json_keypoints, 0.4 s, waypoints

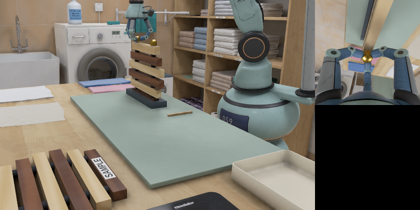R 298 -344 251, 0 0 -100, 92 -40 0, 19, tips 0 -18 131, 15 8 132, -15 9 132. Base. Camera 1039 795 363, -58 -77 -28, -80 60 1
{"arm": {"points": [298.9, -343.6, 370.9, 280.3, -335.8, 250.9, 316.4, -351.7, 250.8], "thumb": [0.0, -18.4, 131.3], "index": [15.3, 8.4, 131.6], "middle": [-14.8, 9.0, 131.6]}, "base": [0.0, 0.0, 0.000]}

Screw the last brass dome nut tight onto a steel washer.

{"arm": {"points": [298.4, -343.6, 371.0, 295.3, -332.0, 251.0, 301.7, -356.0, 251.1], "thumb": [0.0, -14.5, 129.1], "index": [8.3, 6.4, 127.6], "middle": [-7.9, 5.1, 126.8]}}
